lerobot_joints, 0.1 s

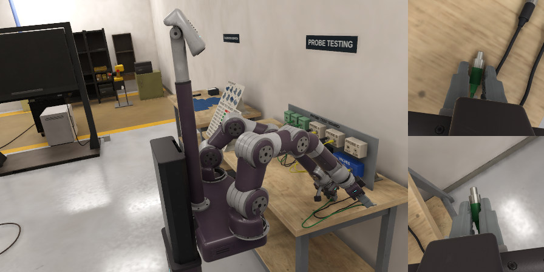R joints -16 13 72 50 -67 26 95, 592 -131 136, 60 -25 -76, -38 -92 0, 13. L joints -17 42 58 39 -58 22 88, 616 97 23, 51 18 -84, 35 -94 1, 20. Torso joints 737. Base. Camera -251 -939 867, 24 90 -35, 95 -29 -10
{"right_j1.pos": -15.9, "right_j2.pos": 13.0, "right_j3.pos": 71.8, "right_j4.pos": 50.4, "right_j5.pos": -66.6, "right_j6.pos": 26.0, "right_j7.pos": 95.3, "right_grip.pos": 14, "left_j1.pos": -16.7, "left_j2.pos": 42.5, "left_j3.pos": 57.7, "left_j4.pos": 39.5, "left_j5.pos": -57.6, "left_j6.pos": 22.5, "left_j7.pos": 88.0, "left_grip.pos": 21, "t1.pos": 737.1, "forward.pos": 0.0, "left.pos": 0.0, "turn_left.pos": 0.0}

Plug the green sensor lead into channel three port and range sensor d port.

{"right_j1.pos": -15.9, "right_j2.pos": 13.0, "right_j3.pos": 71.8, "right_j4.pos": 50.4, "right_j5.pos": -66.6, "right_j6.pos": 26.0, "right_j7.pos": 95.3, "right_grip.pos": 0, "left_j1.pos": -16.8, "left_j2.pos": 43.1, "left_j3.pos": 58.0, "left_j4.pos": 38.8, "left_j5.pos": -58.0, "left_j6.pos": 22.4, "left_j7.pos": 88.5, "left_grip.pos": 21, "t1.pos": 737.1, "forward.pos": 0.0, "left.pos": -0.2, "turn_left.pos": 0.0}
